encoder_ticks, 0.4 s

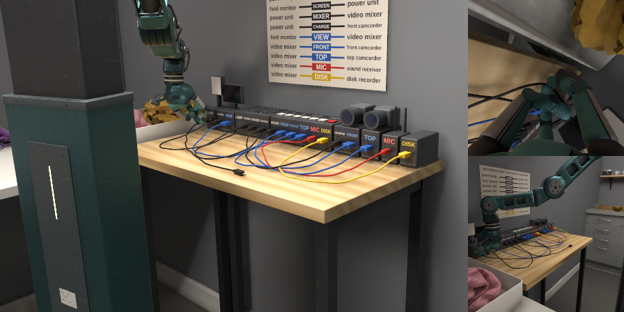R joints -33 38 43 4 -85 46, 562 247 34, 55 -14 -82, 80 -19 57, 16, tips 0 29 105, 9 5 152, -8 5 152. Torso joints 773. Base. Camera -725 -786 355, 79 55 -26, 56 -83 -5
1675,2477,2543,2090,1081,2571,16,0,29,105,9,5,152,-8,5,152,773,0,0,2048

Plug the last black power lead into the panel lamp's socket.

1692,2522,2462,2091,1117,2552,17,0,28,103,9,5,153,-10,6,154,773,0,0,2048
